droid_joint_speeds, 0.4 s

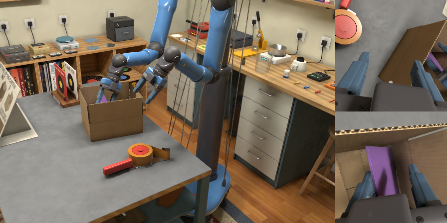R joints -25 17 84 0 -67 -59, 610 37 161, 51 25 -83, 86 -16 48, 56. L joints 12 1 127 18 -96 15, 509 235 271, 53 -21 -82, 23 -90 38, 70. Torso joints 845. Base. Camera 1163 1430 931, -49 -73 -48, -84 54 3

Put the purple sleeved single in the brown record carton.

[-0.16, 0.08, -0.24, -0.23, -0.25, 0.28, 0.41, 0.00, 0.00, 0.00, 0.00, 0.00, 0.00, 0.26, 0.000, 0.000, 0.000, 0.000]
